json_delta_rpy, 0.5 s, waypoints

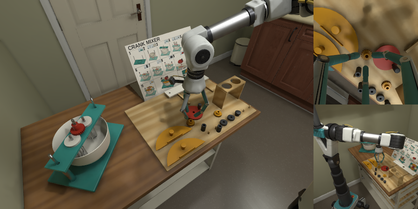R 330 -356 78, 0 0 -100, -25 -97 0, 33, tips 0 -23 199, 20 12 199, -20 11 200. Base. Camera 216 132 616, 35 -62 -70, -89 -45 -5

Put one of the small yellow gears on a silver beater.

{"arm": {"position": {"x": -6.9, "y": -6.0, "z": -41.0}, "rotation": {"roll": 0.0, "pitch": 0.1, "yaw": 2.0}, "thumb": {"thumb_x": 0.0, "thumb_y": 1.5, "thumb_z": 0.0}, "index": {"index_x": -0.5, "index_y": -0.3, "index_z": -0.1}, "middle": {"middle_x": 0.6, "middle_y": -0.4, "middle_z": -0.1}}, "base": {"forward": -0.1, "left": -0.1, "turn_left": 0.0}}
